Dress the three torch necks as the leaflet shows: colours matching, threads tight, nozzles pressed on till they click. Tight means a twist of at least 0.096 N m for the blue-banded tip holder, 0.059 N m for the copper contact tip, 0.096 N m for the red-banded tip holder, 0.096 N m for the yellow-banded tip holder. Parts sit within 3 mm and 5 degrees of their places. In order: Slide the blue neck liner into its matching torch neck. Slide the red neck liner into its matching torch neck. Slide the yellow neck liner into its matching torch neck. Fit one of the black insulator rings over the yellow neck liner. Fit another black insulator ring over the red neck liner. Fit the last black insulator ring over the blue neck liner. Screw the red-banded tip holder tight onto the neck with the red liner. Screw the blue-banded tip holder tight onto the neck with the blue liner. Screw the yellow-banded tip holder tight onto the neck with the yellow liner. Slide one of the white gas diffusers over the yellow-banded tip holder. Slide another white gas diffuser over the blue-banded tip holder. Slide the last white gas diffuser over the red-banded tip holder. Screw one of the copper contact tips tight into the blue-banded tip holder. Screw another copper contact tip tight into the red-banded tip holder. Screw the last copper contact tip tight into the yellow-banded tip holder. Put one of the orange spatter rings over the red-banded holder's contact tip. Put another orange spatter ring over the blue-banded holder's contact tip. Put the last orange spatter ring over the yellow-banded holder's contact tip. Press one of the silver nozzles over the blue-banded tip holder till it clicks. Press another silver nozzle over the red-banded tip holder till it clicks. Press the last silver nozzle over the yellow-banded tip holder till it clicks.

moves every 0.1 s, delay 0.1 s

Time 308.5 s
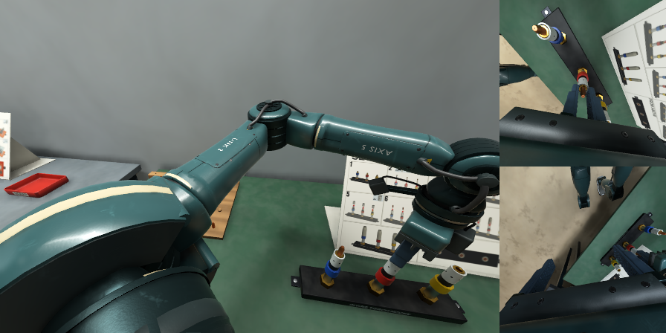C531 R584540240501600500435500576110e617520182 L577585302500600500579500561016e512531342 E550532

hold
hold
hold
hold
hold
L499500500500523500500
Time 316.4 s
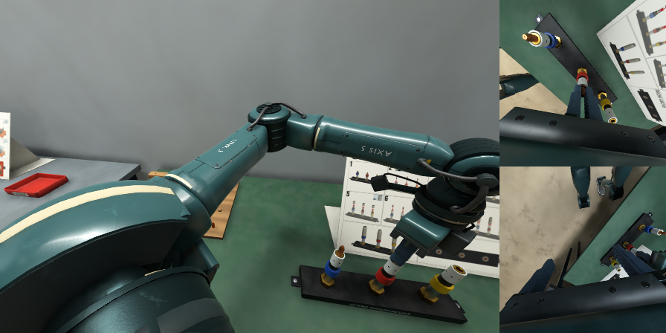C531 R584540240501600500435500576110e617520182 L577585302500600500592500540008e512532342 E550532

L499500499500557501500
L499500499500557501500
L499500499500556501500
L499500499500557501500
L499500499500557501500
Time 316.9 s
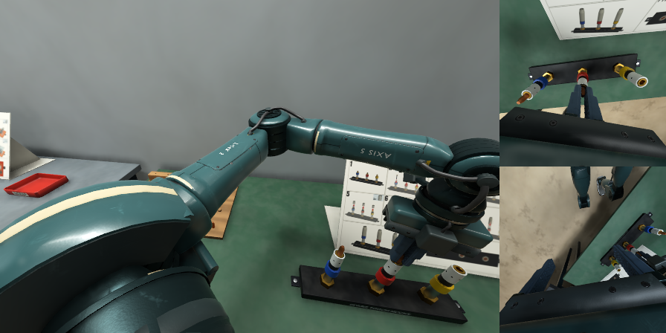C531 R584540240501600500435500576110e617520182 L577585302500600500583500445008e513534342 E550532

L499499499500557501500
L498499499500556501500
L498499500500557501500
L498499500501557501500e500499500
L498499500501557501500
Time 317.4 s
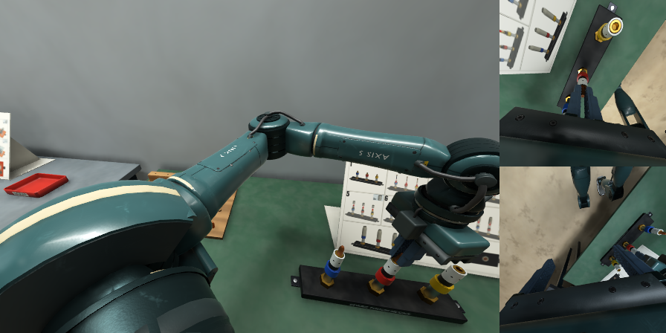C531 R584540240501600500435500576110e617520182 L577585302501600499497499400008e513537342 E550532

L498499500501556501500
L498499500501557501500
L498499500501557501500
L499499500501557501500
L499499500501557501500
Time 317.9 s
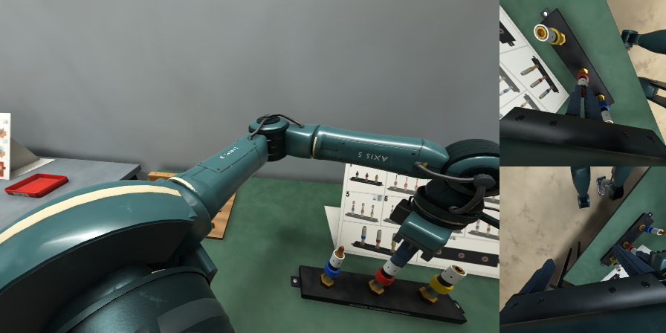C531 R584541240501600500435500576110e617521182 L577586302500600499409500459008e513538343 E550532

L499499500501557501500
L499499500501557501500
L499499499500557501500
L499499499500557501500
L499499500500557500500
